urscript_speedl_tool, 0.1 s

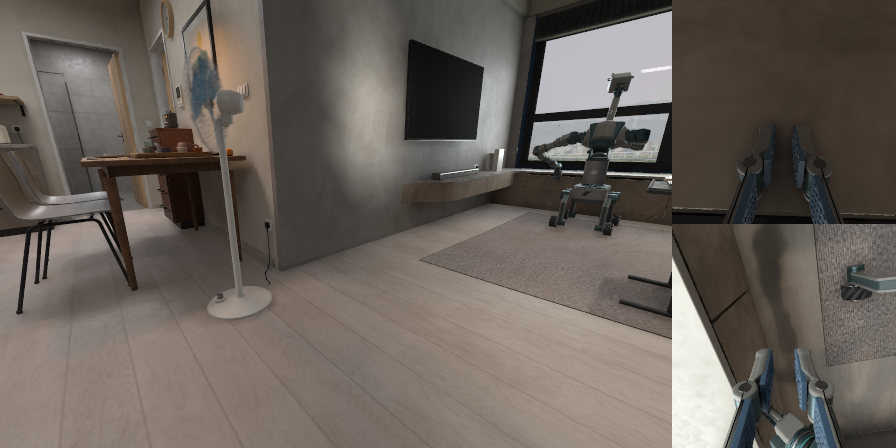R 2699 196 3033, 0 100 0, -86 0 -51, 19. L 2605 416 3313, 49 77 41, -65 1 76, 15. Base. Camera 788, 0 26 97, 100 2 0

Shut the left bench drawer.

speedl(in_tool([0.000, 0.000, 0.000, 0.00, 0.00, 0.00]), a=5) # right
rq_move(206) # right
speedl(in_tool([0.038, 0.007, -0.086, 0.01, -0.08, 0.09]), a=5) # left
rq_move(110) # left
set_base([0.000, 0.000, 0.00])
